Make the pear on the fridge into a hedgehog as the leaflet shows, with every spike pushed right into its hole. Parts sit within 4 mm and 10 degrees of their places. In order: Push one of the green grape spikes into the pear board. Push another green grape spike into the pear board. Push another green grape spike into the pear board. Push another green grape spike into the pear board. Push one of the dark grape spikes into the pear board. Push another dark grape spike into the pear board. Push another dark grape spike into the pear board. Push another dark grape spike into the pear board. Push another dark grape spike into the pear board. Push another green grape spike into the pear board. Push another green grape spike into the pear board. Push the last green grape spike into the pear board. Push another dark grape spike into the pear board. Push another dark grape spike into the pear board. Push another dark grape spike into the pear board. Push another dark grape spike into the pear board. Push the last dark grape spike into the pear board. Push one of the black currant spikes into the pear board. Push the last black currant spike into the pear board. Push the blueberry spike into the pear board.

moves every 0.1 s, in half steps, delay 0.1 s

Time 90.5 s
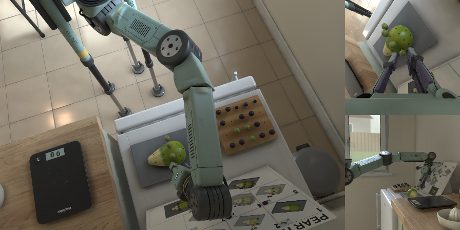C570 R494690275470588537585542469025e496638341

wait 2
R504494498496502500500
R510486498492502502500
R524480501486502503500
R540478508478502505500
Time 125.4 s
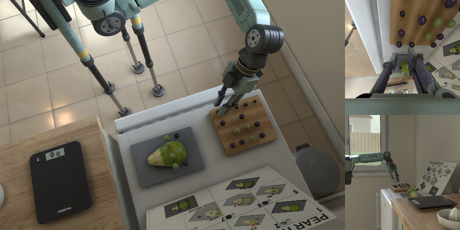C570 R529687324467587463550483415025e516645431

R526508509522474493500
R522510509522474495500
R518514507522474495500e497472480
R516520505520476493500e503490482
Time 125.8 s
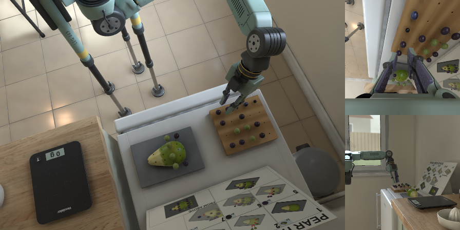C570 R534689326476594474566495425025e515637427

R512526505516480493500e507506486
R506528502510488496500
R500528500
R498524500
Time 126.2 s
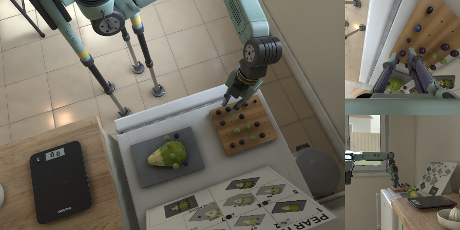C570 R536694327482597481574500433025e516637424

R500518500
R500510500
hold
R500500500
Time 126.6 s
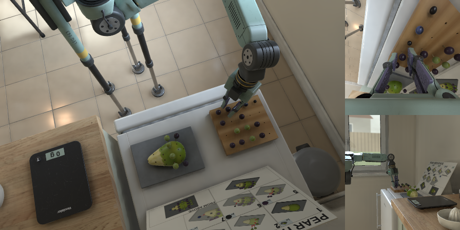C570 R536698327482597481574500433025e516638424

hold
hold
hold
R500500500500500500487
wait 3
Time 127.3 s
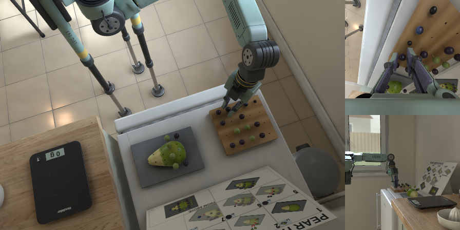C570 R536698327482597481574500433018e516638424

hold
hold
R500500500500500500496
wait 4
R500492498
R498480498
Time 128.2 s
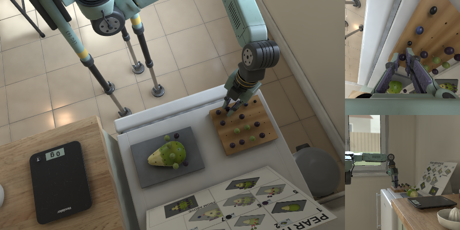C570 R536698327482597481574500433016e516638424

R498466498
R496456498496498500500
R484446493488494505500e493498520
R469444487477492511500
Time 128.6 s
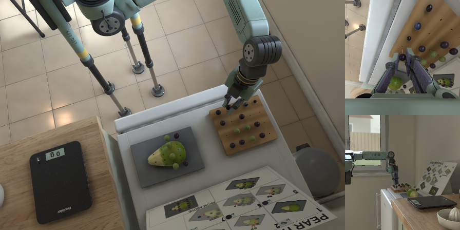C570 R535691326483596480575499433016e515635424

R449454476473492515500
R435468469471492515500
R426484464469490517500
R424496464469490517500
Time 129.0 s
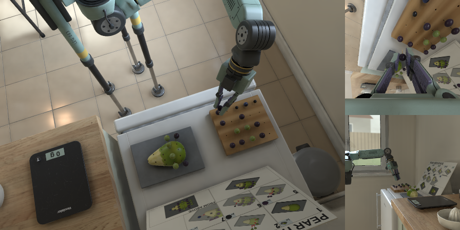C570 R525681322477589461579494439016e514638431

R424504464471492517500
R426508464471492517500
R430514463471492517500
R438518465471492517500
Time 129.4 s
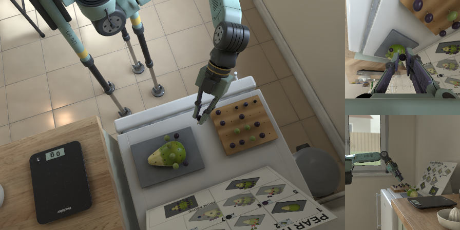C570 R509681314470576442584491446016e513646438

R449520470475494515500e503556514
R461520474479494513500
R473522479486496509500
R483522481490498506500
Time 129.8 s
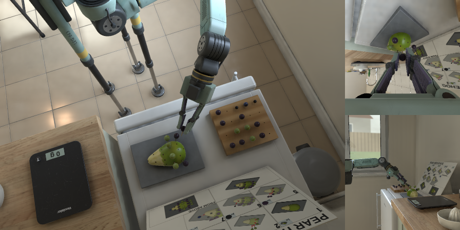C570 R498685307466560428587491452016e514656441

R491520486494498504500
R494514492
hold
hold
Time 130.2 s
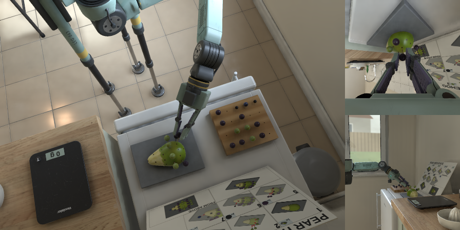C570 R495689304466555424588492454016e514660441

R500500500
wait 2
R500502500
R500504498
hold
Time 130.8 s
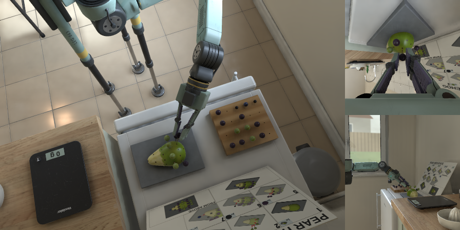C570 R495690304466556424588491454016e514660441

R502502498
R502504500
R500506498
hold
